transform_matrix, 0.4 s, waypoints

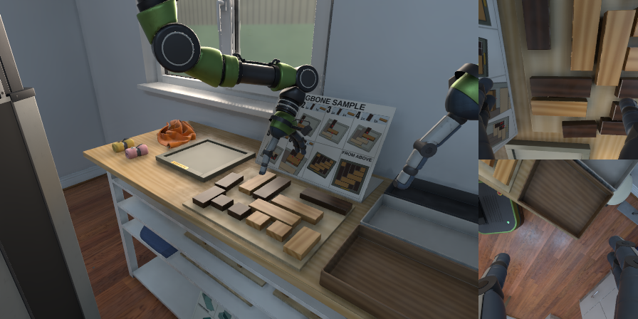R 659 -69 1078, 0 0 -100, 100 0 0, 126, tips 0 -75 146, 12 74 147, -12 74 147. L 462 351 906, 4 4 -100, -68 -73 -6, 126, tips 0 88 137, 12 -87 138, -12 -87 138. Base. Camera 384 -430 1269, -6 91 -42, 100 6 -1
right matrix: 0.000 1.000 -0.003 0.659 1.000 0.000 -0.001 -0.069 -0.001 -0.003 -1.000 1.078; gripper: 0.126; thumb: 0.000 -0.075 0.146; index: 0.012 0.074 0.147; middle: -0.012 0.074 0.147
left matrix: 0.728 -0.684 0.042 0.462 -0.685 -0.727 0.042 0.351 0.002 -0.060 -0.998 0.906; gripper: 0.126; thumb: 0.000 0.088 0.137; index: 0.012 -0.087 0.138; middle: -0.012 -0.087 0.138
base: 0.000 0.000 0.000

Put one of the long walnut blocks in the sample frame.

right matrix: 0.000 1.000 -0.004 0.660 1.000 0.000 -0.002 -0.069 -0.002 -0.004 -1.000 1.078
left matrix: 0.794 -0.608 -0.001 0.430 -0.608 -0.794 0.003 0.375 -0.003 -0.002 -1.000 0.867
